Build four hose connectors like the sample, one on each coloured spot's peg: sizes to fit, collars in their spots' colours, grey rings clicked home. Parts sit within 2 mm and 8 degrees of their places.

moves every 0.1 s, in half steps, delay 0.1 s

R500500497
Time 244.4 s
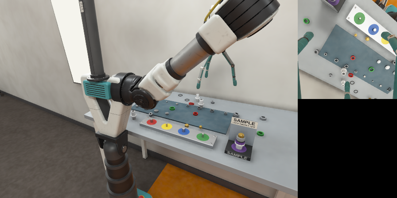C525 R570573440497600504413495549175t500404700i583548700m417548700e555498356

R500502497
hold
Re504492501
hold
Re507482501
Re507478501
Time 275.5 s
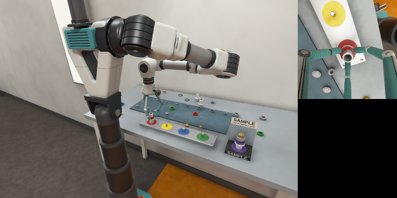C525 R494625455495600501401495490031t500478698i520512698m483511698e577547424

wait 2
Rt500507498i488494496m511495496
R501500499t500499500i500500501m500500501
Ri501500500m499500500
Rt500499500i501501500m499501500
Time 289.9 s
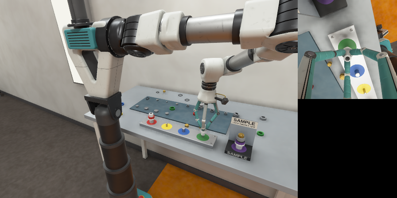C525 R557621413492600501401492490012t500489698i510507698m488507698e573506341

R499518499
R499514499
Rt499511496i482491493m521489491
R500506500
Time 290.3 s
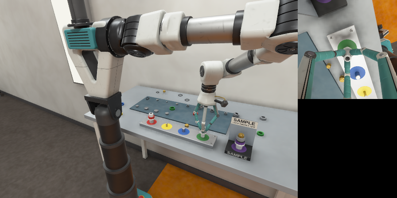C525 R557624413492600501401492490012t500489698i510507698m488507698e574507342

hold
hold
hold
Rt499506498i491495496m511495496
Rt500499500i500500501m500500501
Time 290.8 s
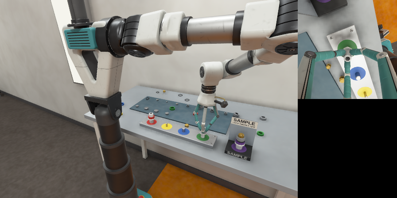C525 R557624414492600501401492490012t500489698i510507699m488507698e574507342

Ri501500500m499500500
Rt500498500i501501500m499500500
Rt500498500i501501499m499501499
Rt500497500i502501500m498501500
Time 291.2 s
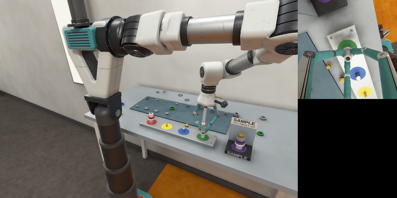C525 R557624414492600501401492490017t500486698i512508699m486508699e574507342

Rt500491500i508504500m492504500
R500500497t500491501m493504501
Rm496502501
hold
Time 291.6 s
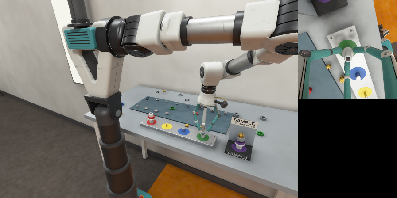C525 R558625414492600501401492490034t500477699i520512699m479512699e574507342

Rt500499500
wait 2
R499492499t500498500i502501501m498502500
R500480500
R500462500i502501500m498501500
R502448504
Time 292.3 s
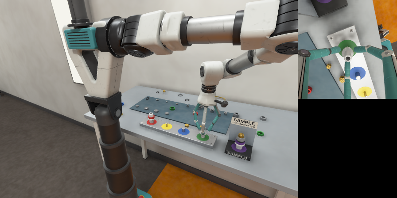C525 R558623413492600501401492490038t500474699i522513700m478513700e574506342

R517444523
R536448544
R557466568
R567482584
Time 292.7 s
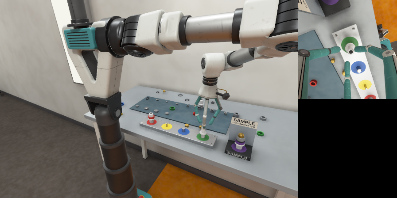C525 R559616415492600502401492490040t500474699i523513699m477513700e573505341

R575494590
R579500592
R584504586501500499500
R591506573
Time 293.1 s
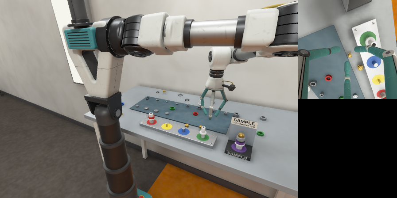C525 R571613430491600501401492490040t500474699i523513699m477513700e579511351

R599510540501500496500
R607512508
R609516476
R609518456
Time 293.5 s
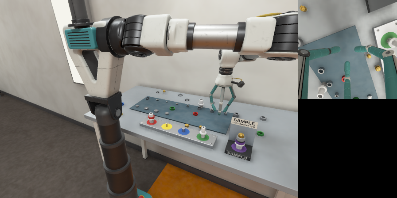C525 R587614439492600501401492490040t500474699i523513699m477513700e582515358

R607518446
R607518443500500497500
R609518443
R608520445
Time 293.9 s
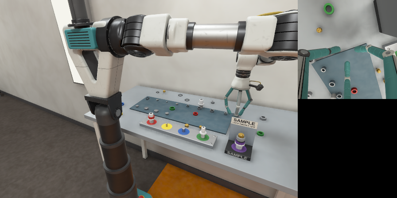C525 R605617432493600501401493490040t500474699i523513699m477513700e581514356

R601524446500500497500
R591530448
R573534459
R554536468500500497500
